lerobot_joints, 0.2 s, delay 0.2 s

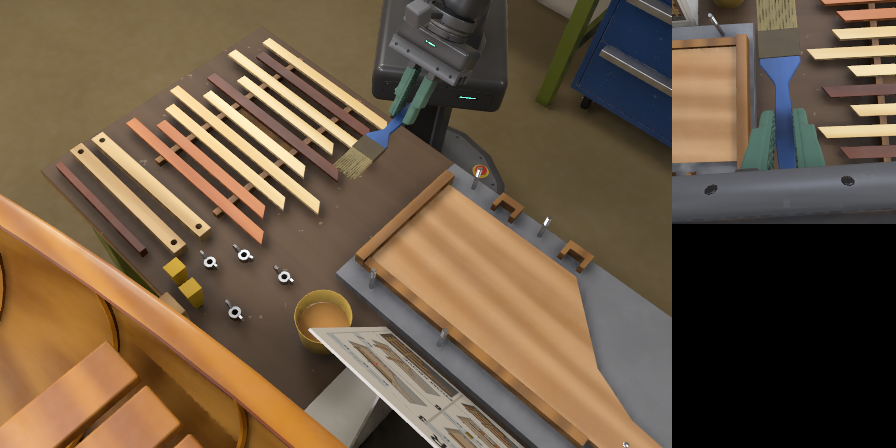R joints -9 8 127 -50 29 83, 424 -70 178, 45 -31 -84, -56 -83 1, 15. Torso joints 447. Base. Camera 1040 -97 846, -52 -6 -85, -14 99 2
{"j1.pos": -8.8, "j2.pos": 7.5, "j3.pos": 127.5, "j4.pos": -49.7, "j5.pos": 29.1, "j6.pos": 83.5, "grip.pos": 13, "t1.pos": 447.4, "forward.pos": 0.0, "left.pos": 0.0, "turn_left.pos": 0.0}

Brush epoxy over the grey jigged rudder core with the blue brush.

{"j1.pos": 0.2, "j2.pos": 12.0, "j3.pos": 110.6, "j4.pos": -11.5, "j5.pos": 35.7, "j6.pos": 23.9, "grip.pos": 0, "t1.pos": 447.4, "forward.pos": -0.1, "left.pos": -0.1, "turn_left.pos": 0.0}
